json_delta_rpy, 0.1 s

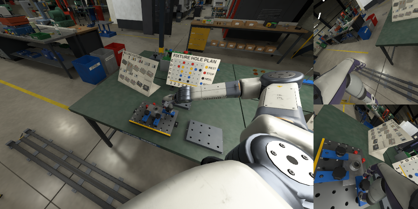R 502 -320 952, -1 0 -100, 100 9 -1, 45, tips 15 17 124, 24 77 125, 6 77 125, -10 41 64, -22 40 58. L 412 464 1216, 0 0 -100, -100 0 0, 96, tips 15 12 123, 21 -106 124, 4 -106 125, -13 -107 122, -28 -104 102. Base. Head -28 47. Camera 121 -38 1492, 61 -32 -73, -47 -88 0

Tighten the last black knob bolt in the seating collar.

{"right": {"rotation": {"roll": 0.1, "pitch": -0.1, "yaw": 6.6}, "grip": 0.46}}
